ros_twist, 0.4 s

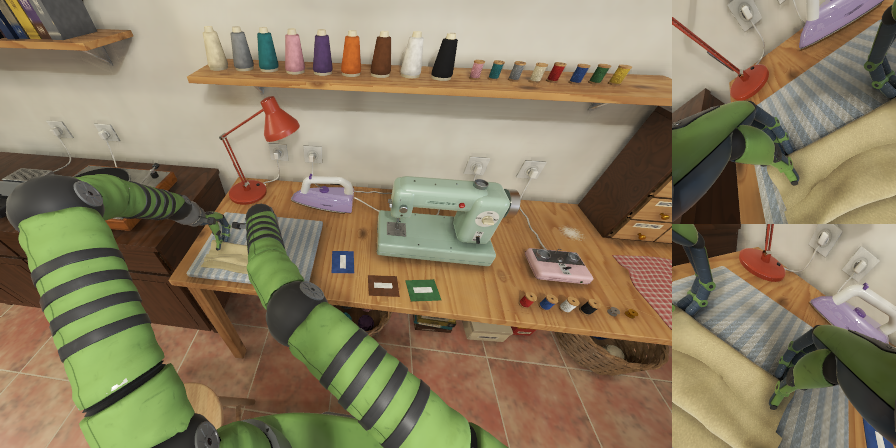R 656 324 38, -11 3 -99, 99 8 -11, 26, tips 15 20 147, 23 61 143, 6 61 143. L 665 519 38, -11 -2 -99, -99 7 11, 26, tips 15 -20 147, 23 -61 144, 6 -62 143. Camera 55 14 786, 71 9 -70, 13 -99 0

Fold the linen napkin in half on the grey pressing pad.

right_twist: {linear: {x: -0.002, y: 0.000, z: -0.004}, angular: {x: 0.00, y: 0.00, z: 0.00}}
right_gripper: {position: 0.026}
right_thumb: {thumb_x: 0.000, thumb_y: 0.000, thumb_z: 0.000}
right_index: {index_x: 0.000, index_y: 0.000, index_z: 0.000}
right_middle: {middle_x: 0.000, middle_y: 0.000, middle_z: 0.000}
left_twist: {linear: {x: -0.002, y: -0.001, z: -0.006}, angular: {x: 0.00, y: 0.00, z: 0.00}}
left_gripper: {position: 0.027}
left_thumb: {thumb_x: 0.000, thumb_y: 0.000, thumb_z: 0.000}
left_index: {index_x: 0.000, index_y: 0.000, index_z: 0.000}
left_middle: {middle_x: 0.000, middle_y: 0.000, middle_z: 0.000}
